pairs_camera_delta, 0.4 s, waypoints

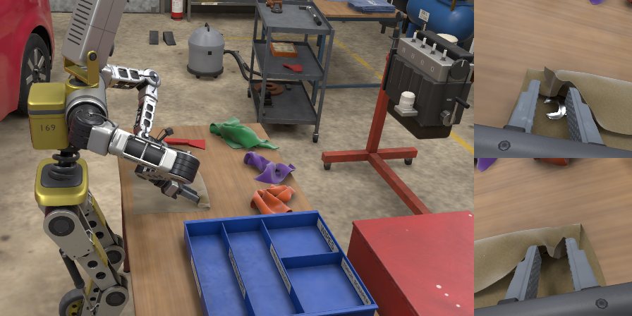R -155 133 1974, 75 46 47, 23 49 -84, 30. L -204 30 2151, 75 46 48, 23 49 -84, 30. Base. Camera 1130, 7 -87 -49

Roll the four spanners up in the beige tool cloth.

R: position x=-41 y=-37 z=-37 rotation rx=-2.6 ry=-5.5 rz=+9.2 grip=+4 | L: position x=-41 y=-39 z=-31 rotation rx=-2.6 ry=-5.2 rz=+9.2 grip=+4 | base forward=+0 left=+0 turn_left=+0.0
